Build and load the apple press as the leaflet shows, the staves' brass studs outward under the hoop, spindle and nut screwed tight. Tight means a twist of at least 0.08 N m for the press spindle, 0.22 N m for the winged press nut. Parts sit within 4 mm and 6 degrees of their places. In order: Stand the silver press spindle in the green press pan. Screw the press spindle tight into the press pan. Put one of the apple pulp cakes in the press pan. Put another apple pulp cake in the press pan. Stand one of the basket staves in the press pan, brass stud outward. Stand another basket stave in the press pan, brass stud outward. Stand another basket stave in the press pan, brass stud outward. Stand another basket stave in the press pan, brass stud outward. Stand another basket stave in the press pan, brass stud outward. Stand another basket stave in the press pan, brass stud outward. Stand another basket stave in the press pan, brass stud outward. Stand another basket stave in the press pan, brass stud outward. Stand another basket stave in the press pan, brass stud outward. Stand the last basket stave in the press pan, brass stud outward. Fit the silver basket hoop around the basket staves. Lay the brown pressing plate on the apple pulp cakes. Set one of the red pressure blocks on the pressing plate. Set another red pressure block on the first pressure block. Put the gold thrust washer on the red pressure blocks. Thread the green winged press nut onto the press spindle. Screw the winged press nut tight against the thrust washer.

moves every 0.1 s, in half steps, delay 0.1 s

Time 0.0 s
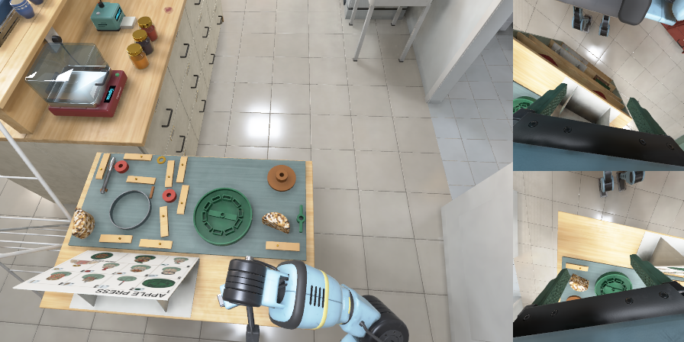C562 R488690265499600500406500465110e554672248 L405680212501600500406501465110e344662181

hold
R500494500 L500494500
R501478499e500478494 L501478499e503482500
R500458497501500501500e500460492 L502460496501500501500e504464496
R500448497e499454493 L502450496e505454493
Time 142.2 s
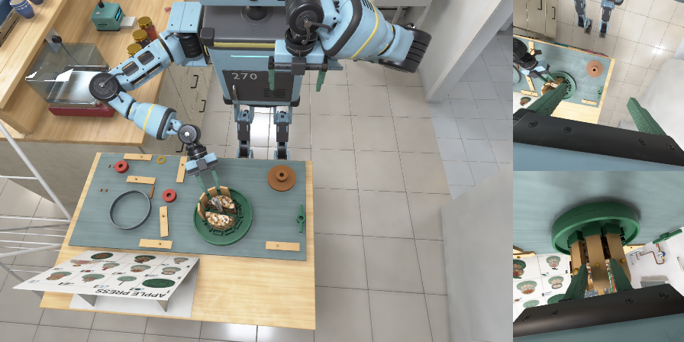C562 R448735351532557424592501540034e363681422 L516646389499600500600501493110e584628401

R498492504
R495476510
R494460514498496507500
R492452512496488517500
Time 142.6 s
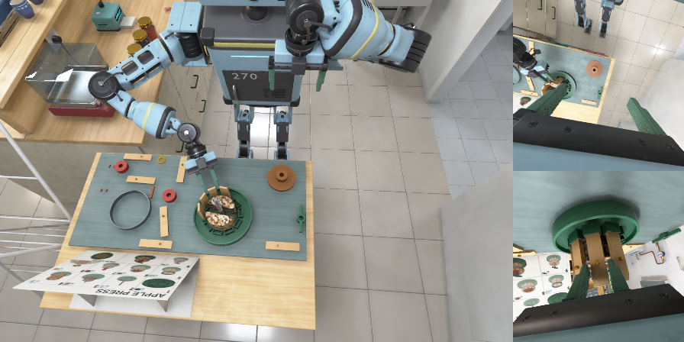C562 R448732352532557424592502540034e362678423 L516646389499600500600501493110e584628401

R491444508491478529500
R484436503486470545500e495430510
R476438500483464556500e494422514
R468444497481460557500e492428524
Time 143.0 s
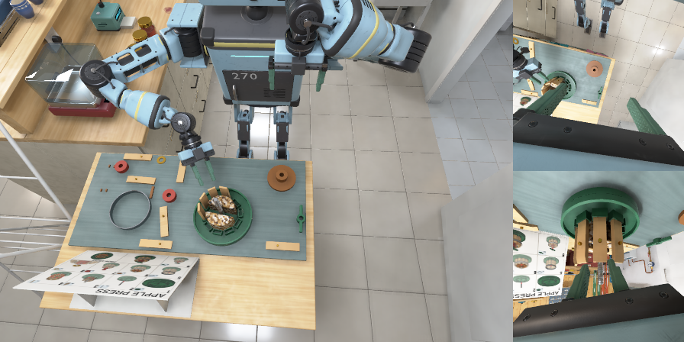C562 R445719353530559425579529554034e360664426 L516646389499600500600501493110e584628401

R461458495483460558512
R454464490483460558500
R448476490483460558500e487476533
R445486490481460557500e479500537
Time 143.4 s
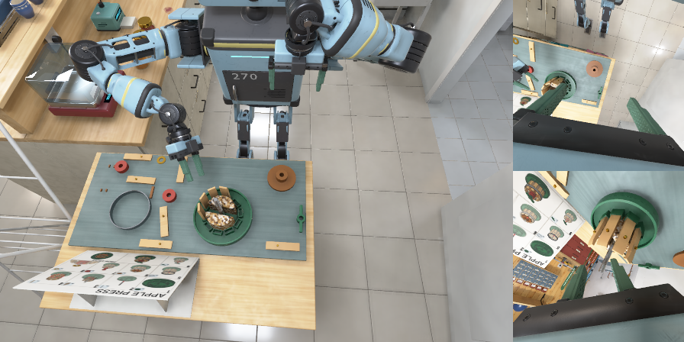C562 R436710352526562426539564566046e358654433 L516646389499600500600501493110e584628400

R440496487481460557500e478514536
R439506485481458560500e480522531
R439516485481458560500e480528531
R439522485480460558500e483530529
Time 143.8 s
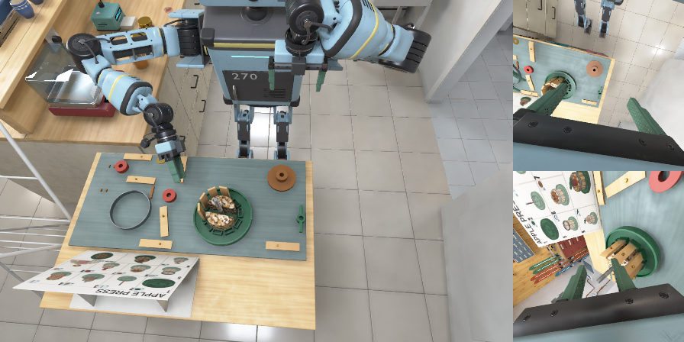C562 R421711349521562424480578559046e353659440 L516646389499600500600501493110e584629400

R440532487480460558500e484528527
R441546488483460558500e486534523
R444544485481460557500e490530519
R447556488483460558500e492526515
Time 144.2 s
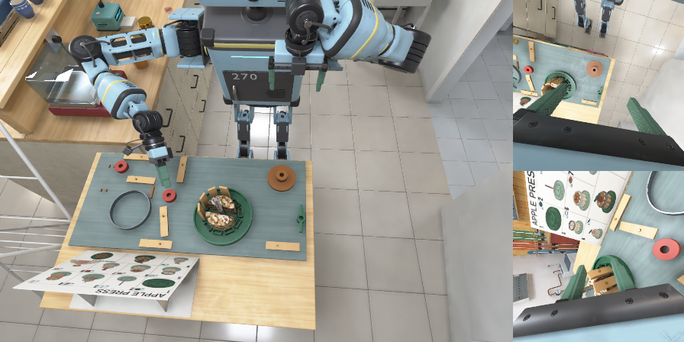C562 R410717346518560422438569539046e350665445 L516646389499600500600501493110e584628400

R452562489481460560500e494532511
R458568489480460558500e499530501
R466576492481460557500
R476576494483460556500
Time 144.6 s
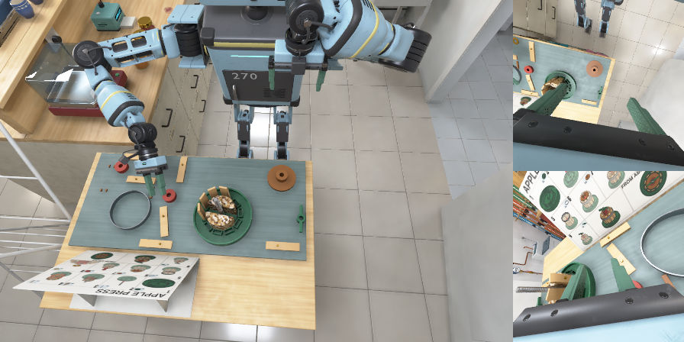C562 R399732344516557419407536507046e350671446 L516646389499600500600501493110e584628400

R485572498484466549500
R492558500488474538500
R497538500492484524500
R499518499497492511500
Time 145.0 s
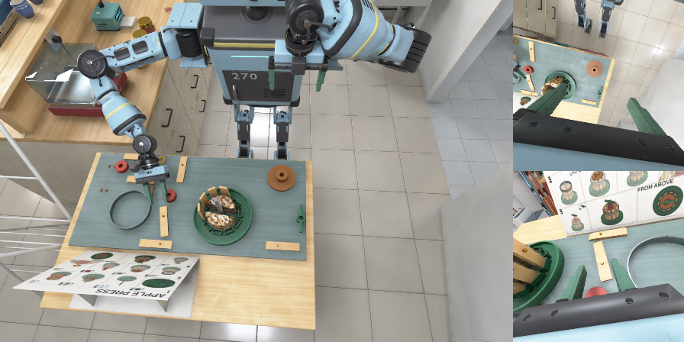C562 R397747343517553417402502481046e351677443 L516646389499600500600501493110e584628401

R499506499498498504500
hold
hold
hold
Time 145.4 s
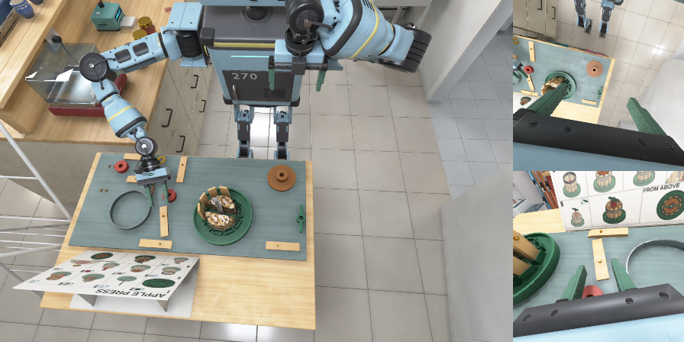C562 R396747343516553417402499480046e351677443 L516646389499600500600501493110e584628401

R500516492
R502530482
R504534480500500497500
R504530480
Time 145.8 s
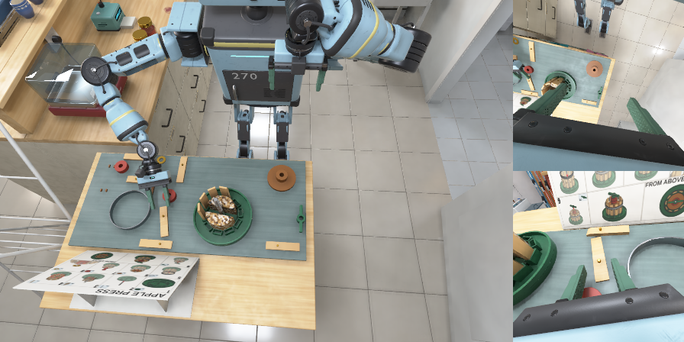C562 R397752340517553417402500480046e353680440 L516646389499600500600501493110e584628401

R502528482
R504522483500502500460
R502514490500502500460
R500504497499500501460
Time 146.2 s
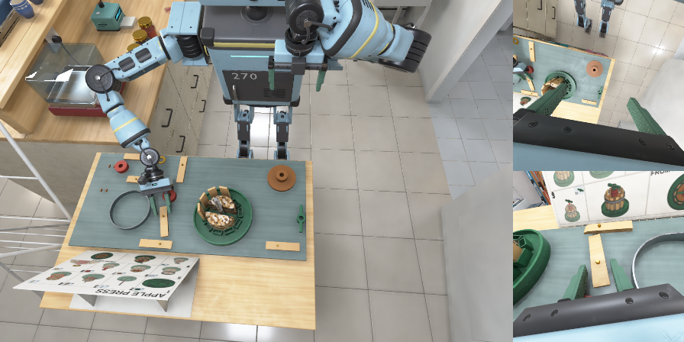C562 R398757337516553417402501481028e355684436 L516646389499600500600501493110e584628401

R500500500500500500472
R500500500500500500500
hold
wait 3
R501476499501502499500
